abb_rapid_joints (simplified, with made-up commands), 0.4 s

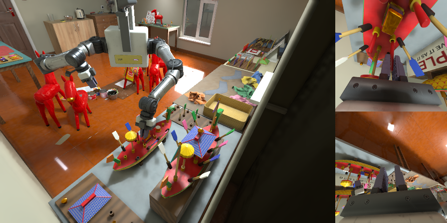R joints 80 42 -65 108 -79 99 150, 473 -158 1080, -13 24 -96, -99 -14 10, 20. L joints 86 20 -103 56 91 -57 13, 731 147 914, 31 -14 -94, 42 91 0, 9. Torso joints 322. Base. Camera 1337 208 1552, -78 8 -62, 6 100 4
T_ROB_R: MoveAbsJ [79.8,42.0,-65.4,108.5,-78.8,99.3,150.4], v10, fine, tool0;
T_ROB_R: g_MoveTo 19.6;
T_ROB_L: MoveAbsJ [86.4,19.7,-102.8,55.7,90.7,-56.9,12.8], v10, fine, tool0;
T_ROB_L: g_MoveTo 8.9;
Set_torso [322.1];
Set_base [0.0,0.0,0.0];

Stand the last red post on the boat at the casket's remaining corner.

T_ROB_R: g_MoveTo 20.2;
T_ROB_L: MoveAbsJ [85.5,19.7,-102.5,55.2,90.5,-55.9,12.4], v20, fine, tool0;
T_ROB_L: g_MoveTo 0.0;
